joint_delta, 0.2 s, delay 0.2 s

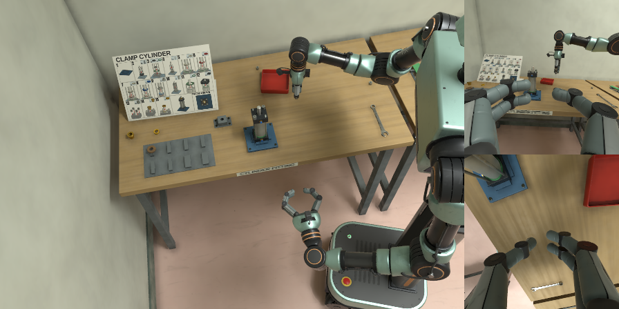R joints 14 23 89 23 -103 85, 485 -381 1022, 0 0 -100, 8 -100 0, 15, tips 0 -17 145, 12 16 146, -12 16 147. L joints -11 11 83 114 -73 -20, 422 94 1081, 37 -92 11, -93 -37 0, 29, tips 0 24 129, 12 -23 131, -12 -23 131. Torso joints 943. Base. Camera 395 754 2317, 19 -52 -84, -97 -21 -9

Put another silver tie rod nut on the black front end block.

R399591529593575561501t500500500i500500500m500500500 L500500500500500500499t500500500i500501500m500500500 B500500500
